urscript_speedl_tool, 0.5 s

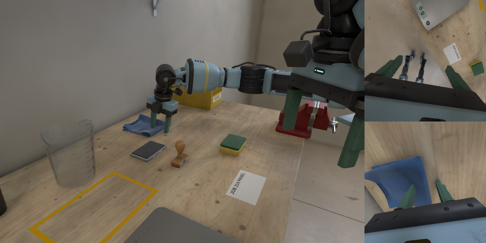R -79 384 830, -12 99 8, 87 14 -48, 51. L 212 165 327, 0 100 0, -26 0 97, 110. Camera 403, 1 40 92, 100 -2 0

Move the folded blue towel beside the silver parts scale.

speedl(in_tool([0.000, -0.004, 0.011, 0.00, -0.01, 0.00]), a=5) # right
rq_move(163) # right
speedl(in_tool([0.000, 0.000, 0.000, 0.00, 0.00, 0.00]), a=5) # left
rq_move(0) # left
